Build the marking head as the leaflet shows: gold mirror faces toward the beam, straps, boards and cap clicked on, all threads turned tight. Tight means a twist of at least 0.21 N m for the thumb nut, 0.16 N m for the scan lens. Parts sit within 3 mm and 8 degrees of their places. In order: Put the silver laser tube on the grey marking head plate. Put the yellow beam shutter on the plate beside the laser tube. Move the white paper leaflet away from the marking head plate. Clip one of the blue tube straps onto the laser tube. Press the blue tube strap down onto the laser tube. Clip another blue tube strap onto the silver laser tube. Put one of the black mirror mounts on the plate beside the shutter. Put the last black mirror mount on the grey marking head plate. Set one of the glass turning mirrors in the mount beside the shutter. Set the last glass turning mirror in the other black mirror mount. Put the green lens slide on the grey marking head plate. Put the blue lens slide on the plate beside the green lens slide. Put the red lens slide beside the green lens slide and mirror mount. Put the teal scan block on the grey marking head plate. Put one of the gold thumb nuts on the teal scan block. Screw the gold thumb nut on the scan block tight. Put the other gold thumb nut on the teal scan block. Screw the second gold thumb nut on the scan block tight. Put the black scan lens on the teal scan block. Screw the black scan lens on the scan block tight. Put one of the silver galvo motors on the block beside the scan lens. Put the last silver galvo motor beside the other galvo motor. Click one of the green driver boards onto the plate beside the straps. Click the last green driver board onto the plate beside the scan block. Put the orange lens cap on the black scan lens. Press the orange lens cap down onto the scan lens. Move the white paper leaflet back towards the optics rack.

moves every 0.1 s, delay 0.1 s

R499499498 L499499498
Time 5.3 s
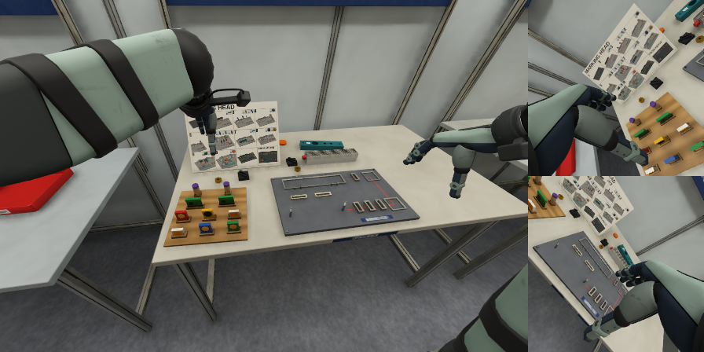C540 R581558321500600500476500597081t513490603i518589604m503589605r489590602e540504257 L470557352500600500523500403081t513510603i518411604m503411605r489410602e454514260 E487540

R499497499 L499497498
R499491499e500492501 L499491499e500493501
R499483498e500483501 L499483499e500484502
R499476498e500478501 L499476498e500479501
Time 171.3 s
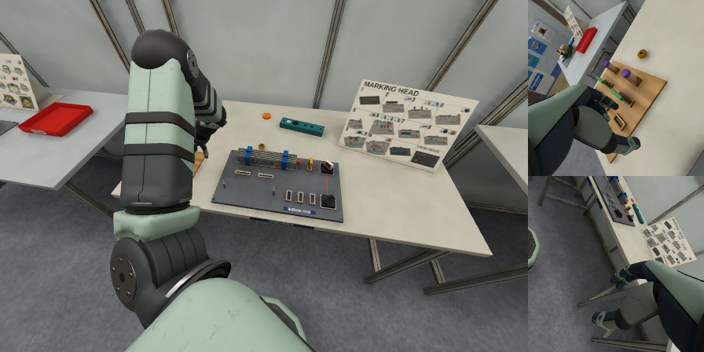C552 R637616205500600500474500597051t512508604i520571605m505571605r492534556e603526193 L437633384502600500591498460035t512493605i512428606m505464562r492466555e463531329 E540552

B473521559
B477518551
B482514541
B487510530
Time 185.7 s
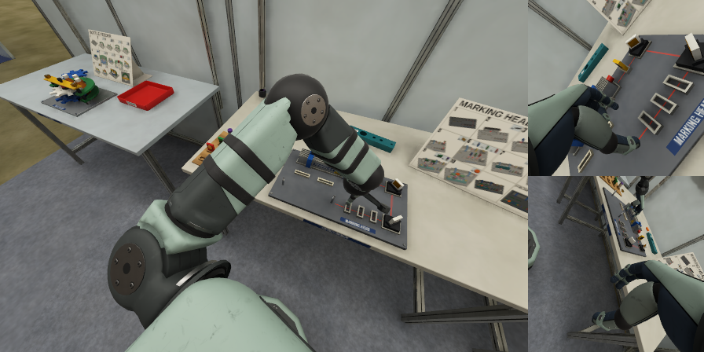C551 R636617205500600500474500597051t512508604i520571605m505571605r492534556e601526194 L572637339501600499446499416035t512493604i512428606m505463562r492466555e510538314 E540552

L440499523500473501500
L441499524500473501500
L441499525501473501500
L440498524501473501500
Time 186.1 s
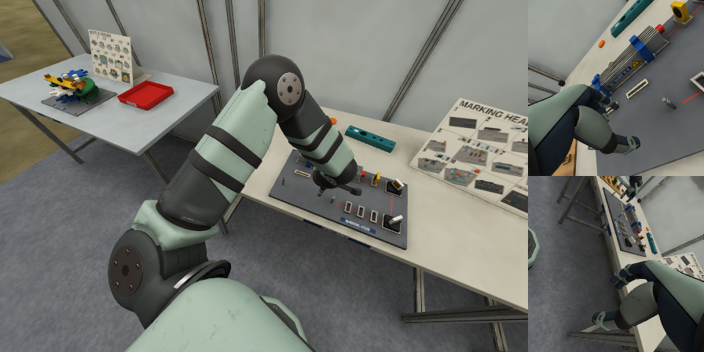C551 R636617205500600500474500597051t512508604i520571605m505571605r492534556e601526194 L547636349501600499484499401035t512493604i512428606m505463562r492466555e502534319 E540552

L440497522500472500500e476499515
L441498523500472500500
L441500526500473500500
L442500527500473501500
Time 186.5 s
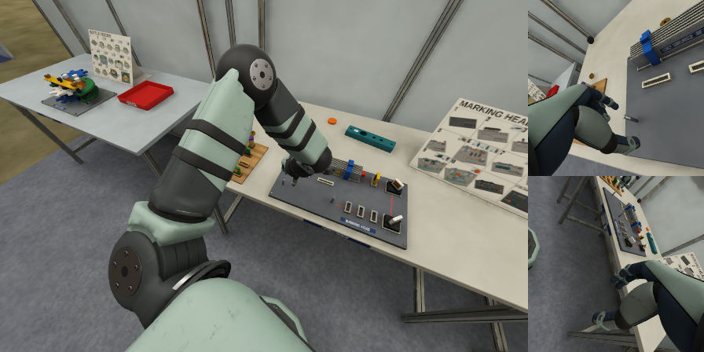C551 R637617205500600500474500597051t512508604i520571605m505571605r492534556e601526194 L522636359501600500525500403035t512493604i512428606m505463562r492466555e492533325 E540552

L444499525500473501500
L448500521500475501500
L453501517500479500500
L459501514500482500500
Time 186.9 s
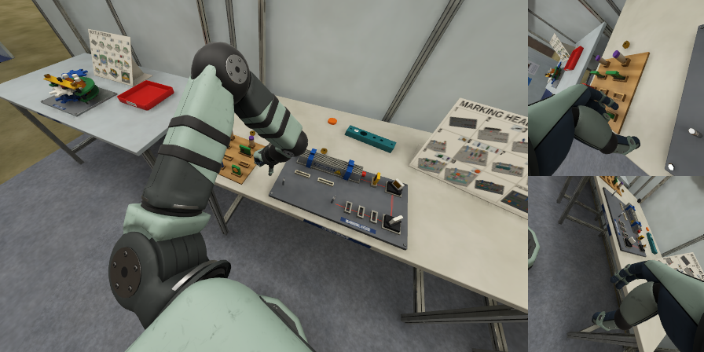C552 R637617205500600500474500597051t512508604i520571605m505571605r492534556e602526193 L499636370500600500560500420035t512493604i512428606m505463562r492466555e482535330 E540552

L465501512500484500500
L468501512500485500500
L468501512500486501500
L467501512500486501500
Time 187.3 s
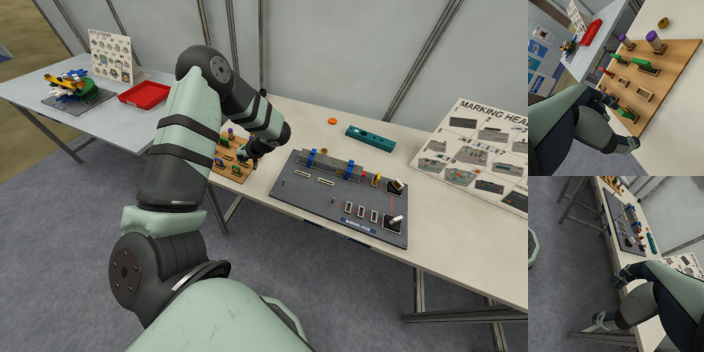C552 R637617205500600500474500597051t512508604i520571605m505571605r492534556e602526193 L484636375501600500578499437035t512493604i512428606m505463562r492466555e474536333 E540552

L469503512500487500500
L478508508500491500500
L488513504500495500500
L495509501
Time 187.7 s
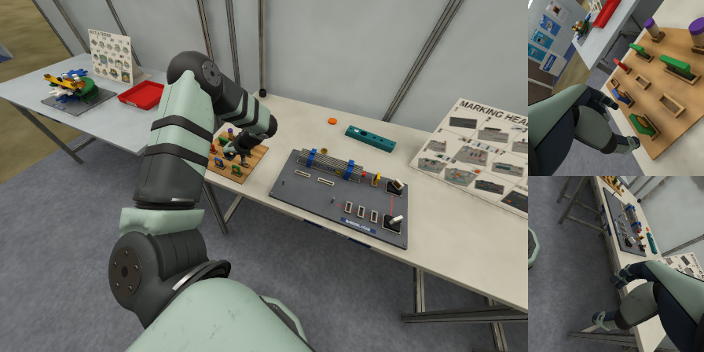C552 R637617205500600500474500597051t512508604i520571605m505571605r492534556e602526193 L472638380500600499588500452035t512493604i512428606m505463562r492466555e470540335 E540552

L498503500
hold
hold
hold
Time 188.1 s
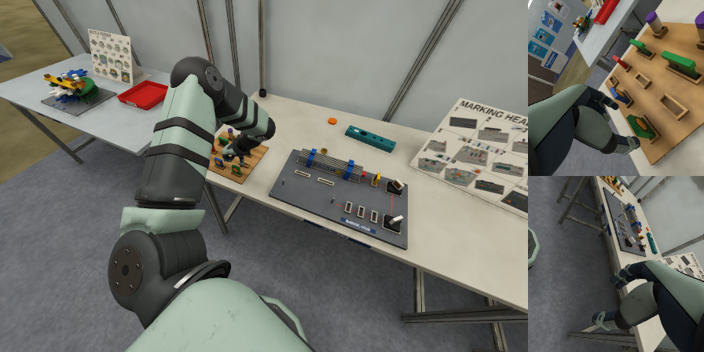C552 R637617205500600500474500597051t512508604i520571605m505571605r492534556e602526193 L471641380500600499588500453035t512493604i512428606m505463562r492466555e470541336 E540552

hold
L500500499
hold
L500500499
hold
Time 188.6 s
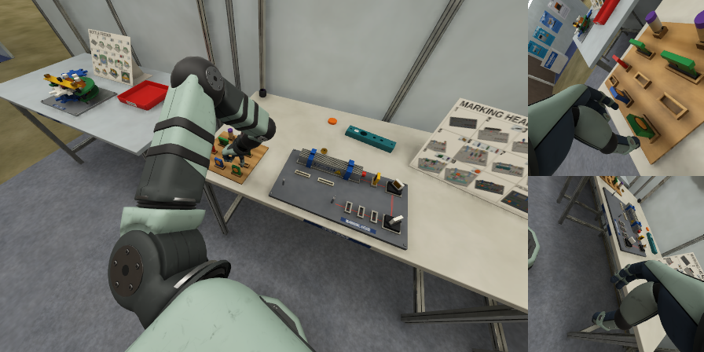C552 R637617205500600500474500597051t512508604i520571605m505571605r492534556e602526193 L471641380500600499588500453035t512493604i512428606m505463562r492466555e470541336 E540552

hold
hold
L498511501
L498523501
L499526500e505521508
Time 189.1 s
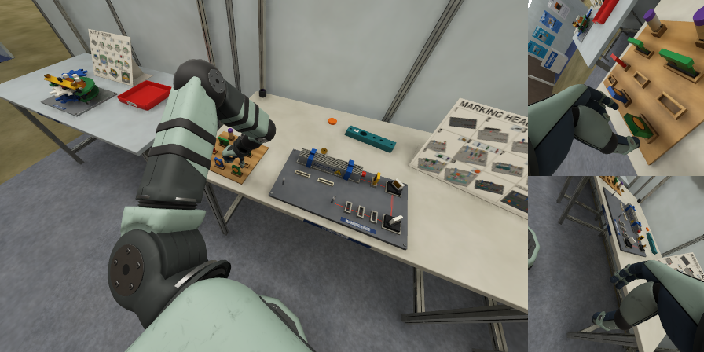C551 R637617205500600500474500597051t512508604i520571605m505571605r492534556e602526194 L471644381500600499588500453035t512493604i512428606m505463562r492466555e471543336 E540552

L500522499
L499513499
hold
hold
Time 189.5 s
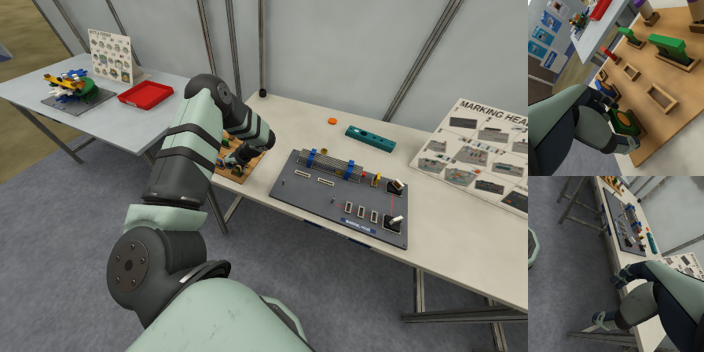C552 R637617205500600500474500597051t512508604i520571605m505571605r492534556e602526193 L471652380500600499588500453035t512493604i512428606m505463562r492466555e472550338 E540552

hold
Lt500498500
Lt500495500i500503500
hold
Lt500495500i500504500
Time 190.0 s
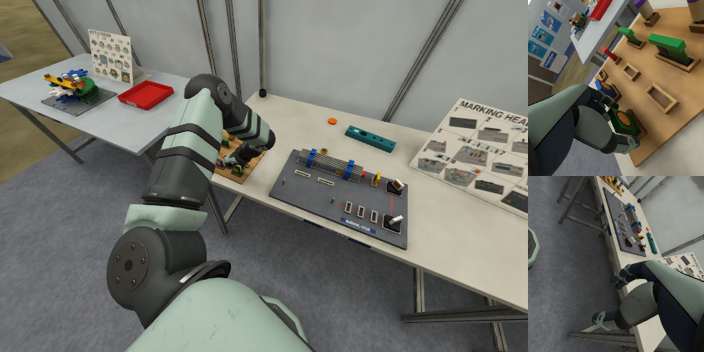C552 R637617205500600500474500597051t512508604i520571605m505571605r492534556e602526193 L471652381500600499588500453033t512491604i512429606m505463562r492466555e472550339 E540552

Lt500496500i500504500
Lt500496500i500504500
L499500499t500496500i500505500
Lt500496500i500505500
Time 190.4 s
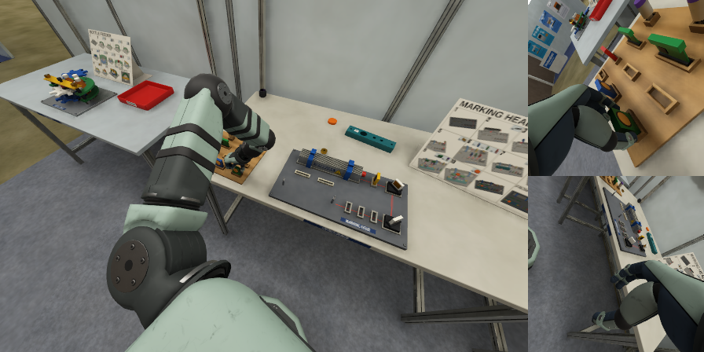C552 R637617205500600500474500597051t512508604i520571605m505571605r492534556e602526193 L471652381500600499588500453025t513486604i512434606m505463562r492466555e472550339 E540552

Lt500496500i500506500
Lt500499500i500504500
Lt501496499i501506499m500500499
Lt501490498i502511497m500500497r500500498
Lt501485497i502515497
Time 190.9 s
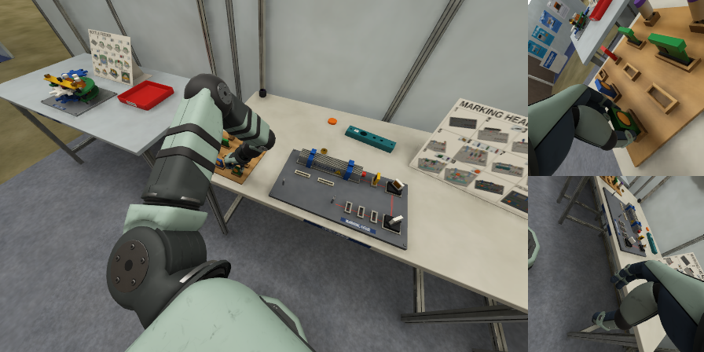C552 R637617205500600500474500597051t512508604i520571605m505571605r492534556e602526193 L471652380500600499588500453020t513484605i513438606m505463562r492466555e472550339 E540552

Li501513497m500500497r500500497
L499498500t501485497i501514497m500500497
L499493500r500500498
L499487500m500500497r500500498
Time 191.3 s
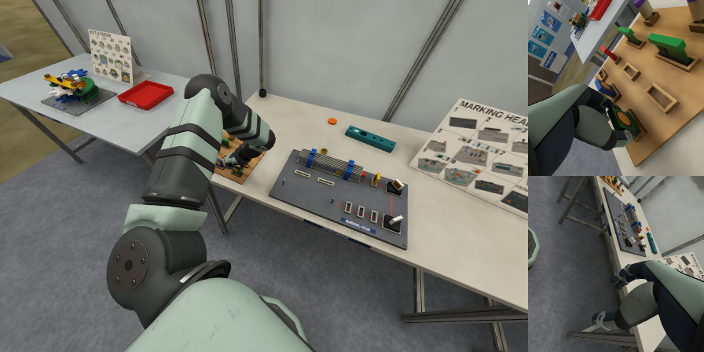C552 R637617205500600500474500597051t512508604i520571605m505571605r492534556e602526193 L471652380500600499588500453019t513483604i513439605m505463558r492466552e472550339 E540552

L499482499
L499480499m500500498r500500498
L499486499m500500498r500500498
hold
